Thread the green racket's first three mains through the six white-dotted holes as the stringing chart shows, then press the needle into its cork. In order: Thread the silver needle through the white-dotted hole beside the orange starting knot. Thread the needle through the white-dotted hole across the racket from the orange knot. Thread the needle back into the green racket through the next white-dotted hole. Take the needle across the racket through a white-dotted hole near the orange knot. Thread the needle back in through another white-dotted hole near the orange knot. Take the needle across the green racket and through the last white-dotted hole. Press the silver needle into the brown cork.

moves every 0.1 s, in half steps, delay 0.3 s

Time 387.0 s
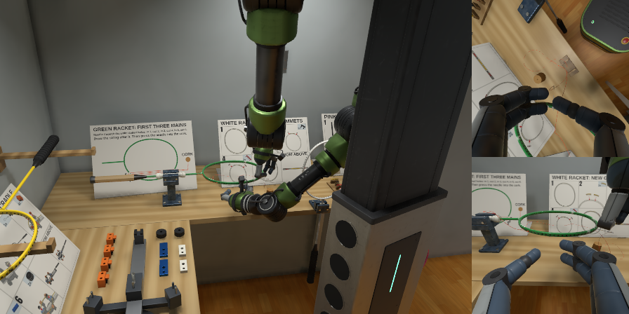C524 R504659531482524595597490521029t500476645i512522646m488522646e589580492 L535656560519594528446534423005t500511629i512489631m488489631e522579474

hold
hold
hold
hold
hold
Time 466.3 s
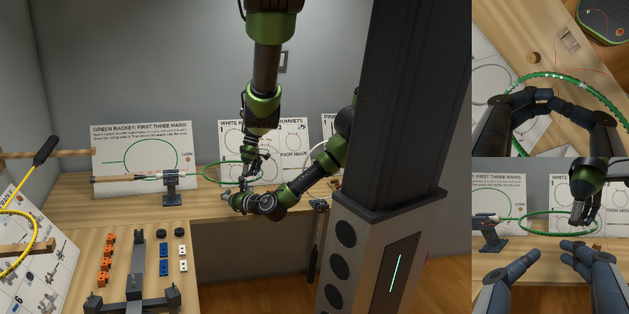C524 R504659531482524595597490521029t500476645i512522646m488522646e589580492 L522662569514597522446526420000t500504629i512496631m488496631e520571491

L494498502515500502500
L490496501526502504500
L486490502533502506500i500503498m500503498
L485488504539502506500
L485484506541504506500t500497498
L484482508543506505500
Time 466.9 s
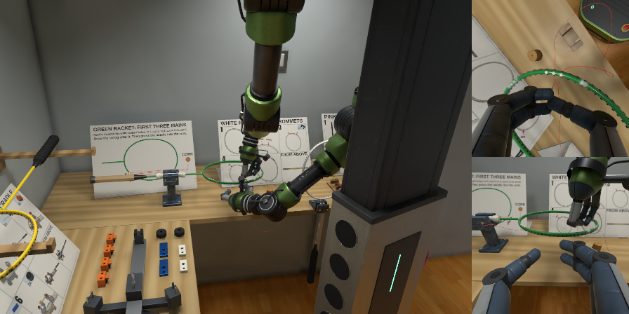C524 R504659531482524595597490521029t500476645i512522646m488522646e589580492 L521662570514595527446530422000t500504629i512496631m488496631e520573487

L482480509543506505500
L480476509543508505500
L480474509543508507500
L478472512541510508500i500504498
L478468512541510508500t500497498m500504498
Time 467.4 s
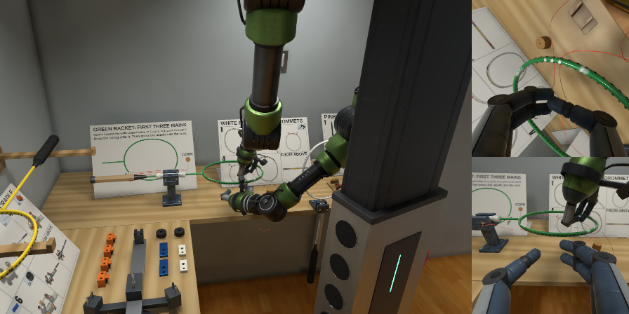C524 R504659531482524595597489521029t500476645i512522646m488522646e589580492 L518659572511585551442547434000t500504629i512496631m488496631e519579472

L476464512541512508500
L476460512541514508500
L474456513539514508500
L473450515539514508500
L471446516537514509500
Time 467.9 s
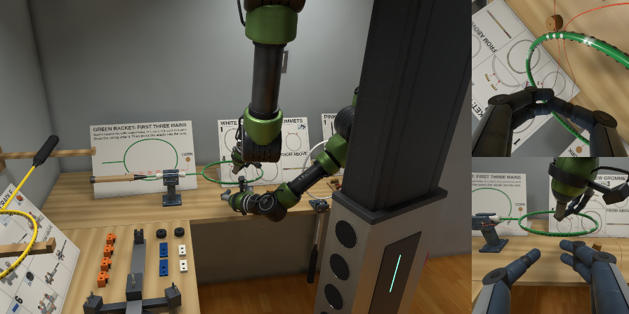C524 R504659531482524595597489521029t500476645i512522646m488522646e589580492 L513653575512569572436560452000t500504629i512496631m488496631e518583460

L472442518535514507500
L470440518531514507500
L470440518529514507500
L470440518524514506500
L470440518522512507500
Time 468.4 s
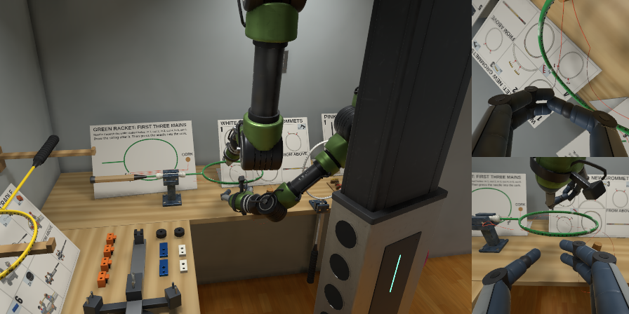C524 R504659531482524595597489521029t500476645i512522646m488522646e589580492 L508644578516550585429566475000t500504629i512496631m488496631e517584451

L470438518520510505500
L470440520516508504500
L472446520511506503500
L480456518509504502500
L487470512
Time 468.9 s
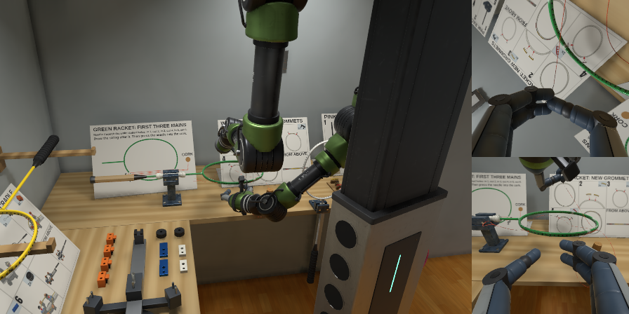C524 R504659531482524595597489521029t500476645i512522646m488522646e589580492 L502632582523536591425566493000t500504628i512496631m488496631e517584450

hold
hold
hold
hold
hold
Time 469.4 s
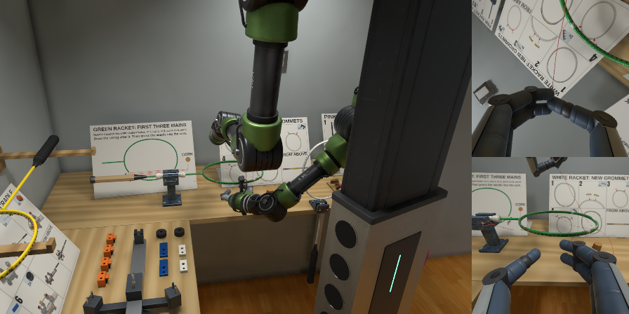C524 R504659531482524595597489521029t500476645i512522646m488522646e589580492 L498624585525531592424565499000t500504628i512496631m488496631e516584451

hold
hold
hold
hold
L497490503501502502500
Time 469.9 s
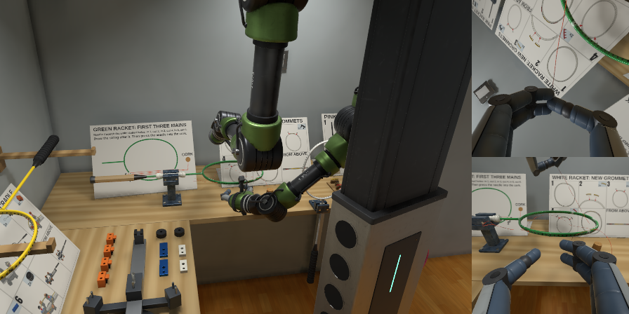C524 R504659531482524595597489521029t500476645i512522646m488522646e589580492 L497624585525531592424565499000t500504628i512496631m488496631e516584451

L489478507502502501500
L477460514505504503500
L468446521505504503500
L463436526507504502500
L462432528507504502500
L462430528
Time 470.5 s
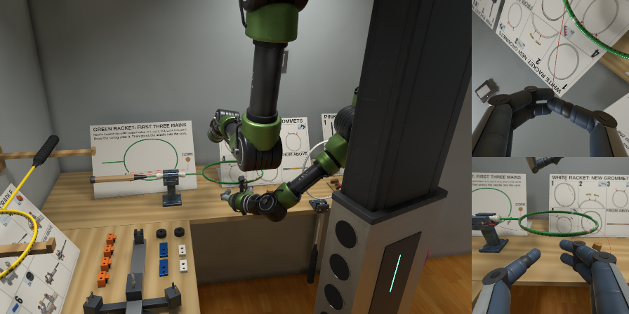C524 R504659531482524595597489521029t500476645i512522646m488522646e589580492 L497622586525530592424565500000t500504628i512496631m488496631e516584452

L463432526505502503500
L461430525
L460434523502502501500
L459434525502502501500
L460434527
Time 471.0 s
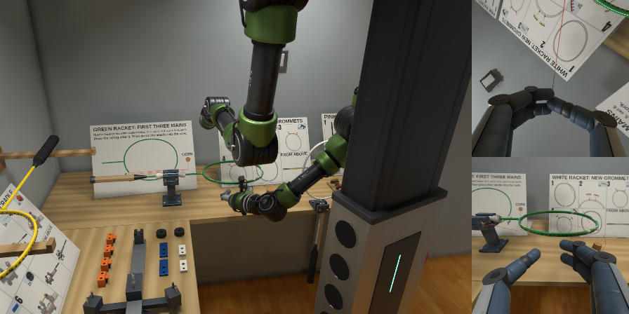C524 R504659531482524595597489521029t500476645i512522646m488522646e589580492 L488609592527527592423563504000t500504628i512496631m488496631e513583458

L460436527
L461436527
L461438527501500502500
L462438528
L462436528
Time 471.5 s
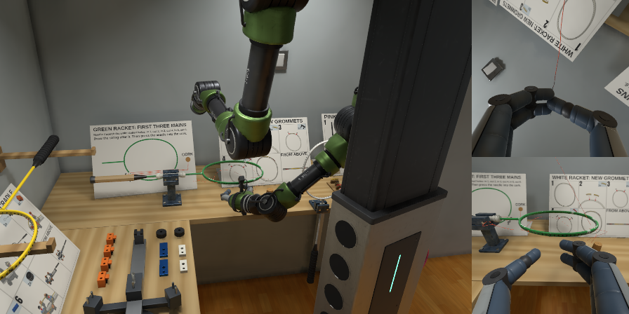C524 R504659531482524595597489521029t500476645i512522646m488522646e589580492 L481598596528526592422563506000t500504628i512496631m488496631e509581465

L461436527
L459436525
L457436526502500501500
L458434528
L460436527
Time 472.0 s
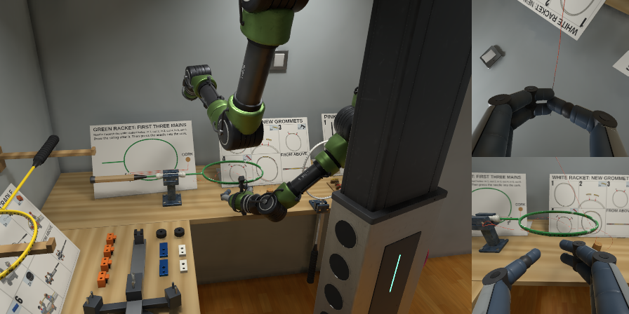C524 R504659531482524595597489521029t500476645i512522646m488522646e589580492 L473586602528526593422562506000t500504628i512496631m488496631e504578473

L465444524
L472454520
L483468513
hold
hold
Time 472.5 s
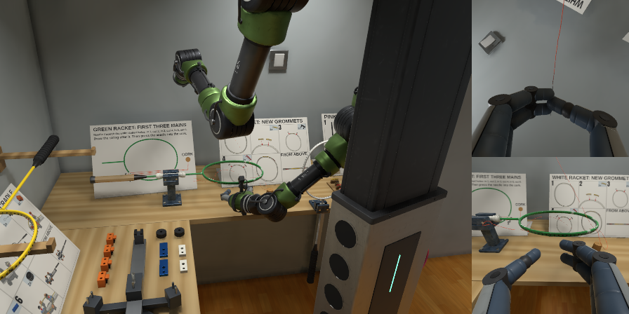C524 R504659531482524595597489521029t500476645i512522646m488522646e589580492 L464573608528525593422562507000t500504628i512496631m488496631e499574481

hold
L501498498
hold
hold
L497492503
L491486506
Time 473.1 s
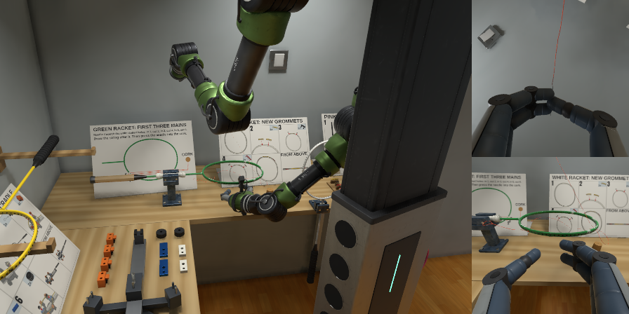C524 R504659531482524595597489521029t500476645i512522646m488522646e589580492 L461569609528525593422562507000t500504628i512496631m488496631e497572484

L484476510
L481468513
L477464516
L477462516
L475462517
L475464517
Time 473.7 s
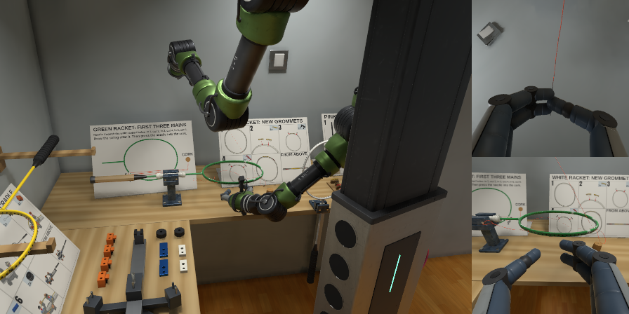C524 R504659531482524595597489521029t500476645i512522646m488522646e589580491 L459566611528525593422562507000t500504628i512496631m488496631e495570486

L475462517
L477462516
L481464513
L484470510
L491480506
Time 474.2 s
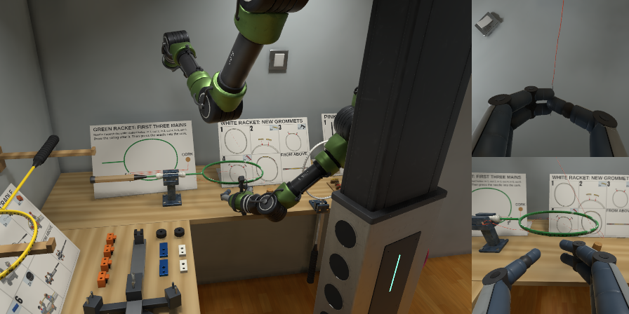C524 R504659531482524595597489521029t500476645i512522646m488522646e589580491 L453560614528525593422562507000t500504628i512496631m488496631e491566491

hold
hold
hold
hold
L502498499
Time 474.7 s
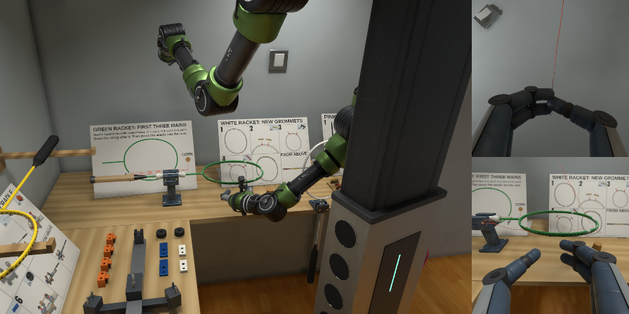C524 R504659531482524595597489521029t500476645i512522646m488522646e589580492 L450555617528525593422562507000t500504628i512496631m488496631e488563495

hold
L500496500
L498492501
L496488501
L495486503
L495486503
L495486503
L495486503
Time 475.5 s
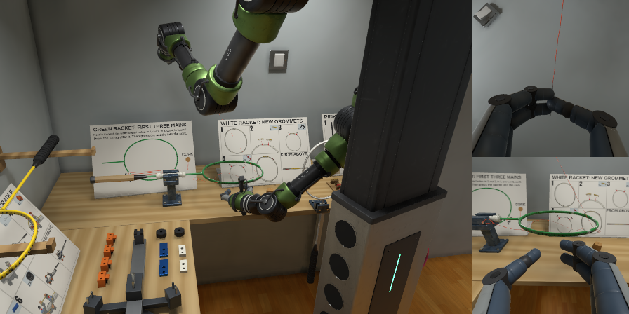C524 R504659531482524595597489521029t500476645i512522646m488522646e589580492 L450554617528525593422562507000t500504628i512496631m488496631e487562495

L495486503
L495486505
L495486503
L495486503
L493486504
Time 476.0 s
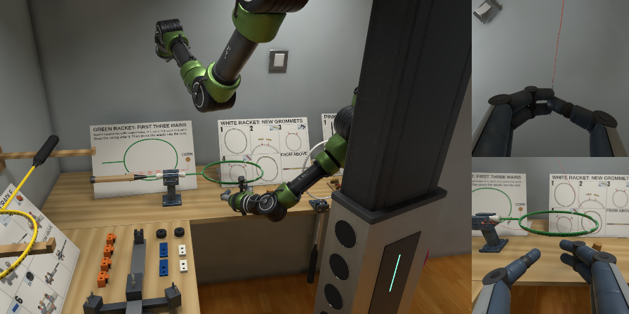C524 R504659531482524595597489521029t500476645i512522646m488522646e589580492 L448552618528525593422562507000t500504628i512496631m488496631e486560497

L493486506
L495486505
L497486505
L497486505
L495486503
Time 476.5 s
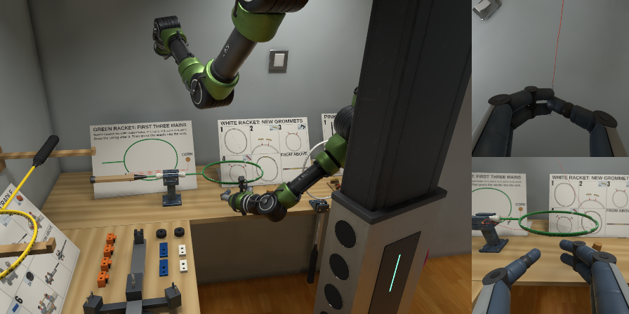C524 R504659531482524595597489521029t500476645i512522646m488522646e589580491 L446549619528525593422562507000t500504628i512496631m488496631e485558498

L495486503
L495486503
L495486503
L497488503
hold
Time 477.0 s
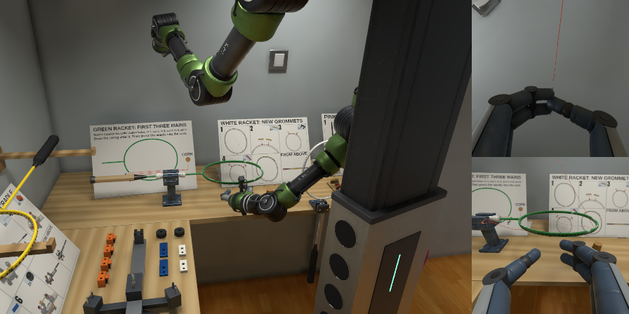C524 R504659531482524595597489521029t500476645i512522646m488522646e589580491 L444547620528525593422562507000t500504628i512496631m488496631e483557500

hold
hold
hold
hold
hold
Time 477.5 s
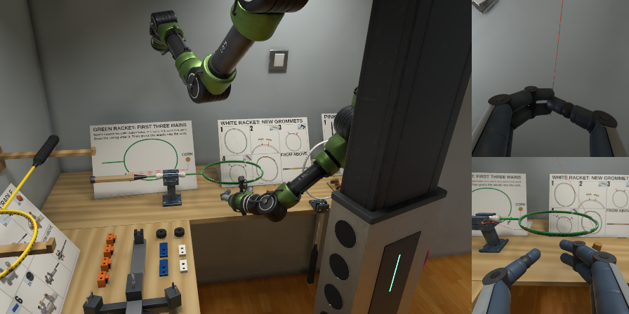C524 R504659531482524595597489521029t500476645i512522646m488522646e589580491 L443546621528525593422562507000t500504628i512496631m488496631e483555501

L506496498
hold
hold
L504498499
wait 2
L502496499
L501496502
L501494502
L499492502
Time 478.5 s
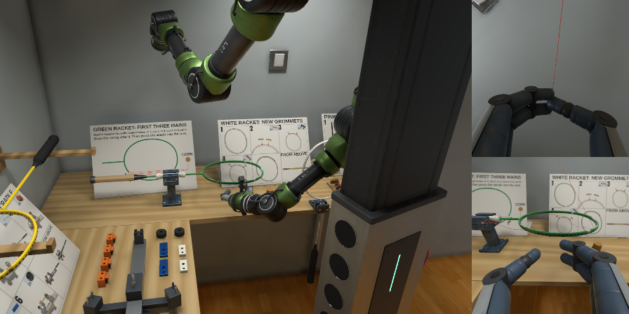C524 R504659531482524595597489521029t500476645i512522646m488522646e589580491 L444545621528525593422562507000t500504628i512496631m488496631e483555501

hold
L498492501
hold
hold
L502496499
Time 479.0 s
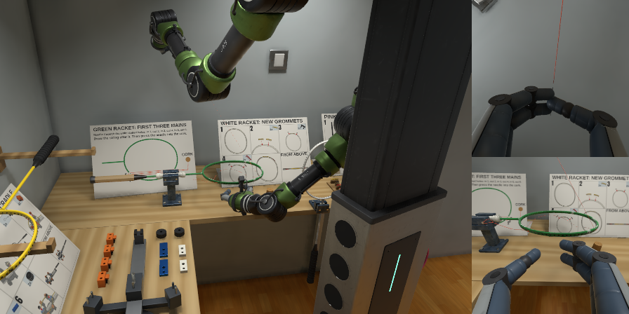C524 R504659531482524595597489521029t500476645i512522646m488522646e589580491 L443545622528525593422562507000t500504628i512497631m488496631e482554501

hold
hold
hold
hold
L502494499
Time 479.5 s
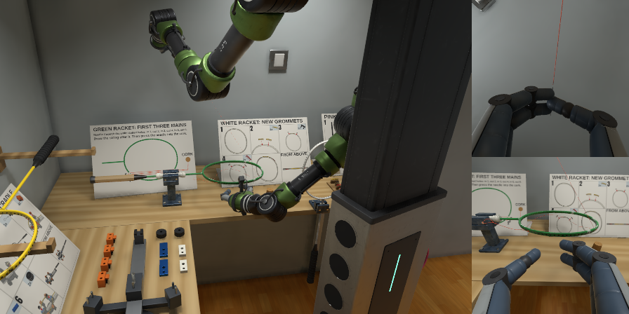C524 R504659531482524595597489521029t500476645i512522646m488522646e589580491 L442544622528525593422562507000t500504628i512497631m488496631e482554502

L500492500
L499488502
L497488503
L495486503
L495488503
L495486503
L497486503
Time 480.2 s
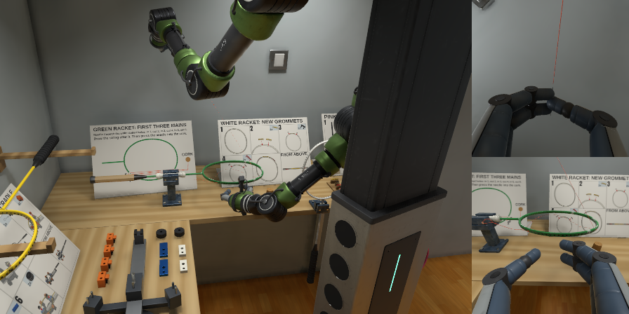C524 R504659531482524595597489521029t500476645i512522646m488522646e589580491 L442543622528525593422562507000t500504628i512497631m488496631e481553502

L497486503
L497486503
L495488503
L495488503
L495488503
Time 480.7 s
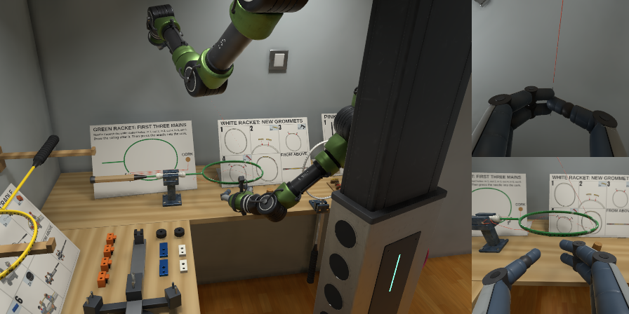C524 R504659531482524595597489521029t500476645i512522646m488522646e589580491 L440541623528525593422562507000t500504628i512497631m488496631e480551504

L495486503
L495486503
L495488503
L499490502
hold
